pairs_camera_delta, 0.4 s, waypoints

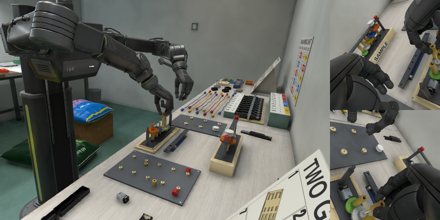R -7 9 821, -5 94 33, 100 3 6, 4, tips 13 30 105, 20 48 106, 5 47 105, -9 35 50, -18 34 45. L 61 -56 911, -17 95 25, -52 -31 80, 18, tips 13 -24 104, 20 -55 106, 5 -55 105, -8 -34 55, -18 -33 50. Base. Camera 377, 6 -94 -33

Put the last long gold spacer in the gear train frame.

R: position x=-1 y=+4 z=+0 rotation rx=+0.9 ry=+0.2 rz=-0.8 grip=-4 thumb thumb_x=+1 thumb_y=+6 thumb_z=-1 index index_x=-1 index_y=-3 index_z=-1 middle middle_x=+0 middle_y=-2 middle_z=-1 ring ring_x=+0 ring_y=+0 ring_z=+0 little little_x=+0 little_y=+0 little_z=+0 | L: position x=+0 y=+0 z=+0 rotation rx=+0.1 ry=+0.0 rz=+0.0 thumb thumb_x=+0 thumb_y=+0 thumb_z=+0 index index_x=+0 index_y=+0 index_z=+0 middle middle_x=+0 middle_y=+0 middle_z=+0 ring ring_x=+0 ring_y=+0 ring_z=+0 little little_x=+0 little_y=+0 little_z=+0 | base forward=+0 left=+0 turn_left=+0.0
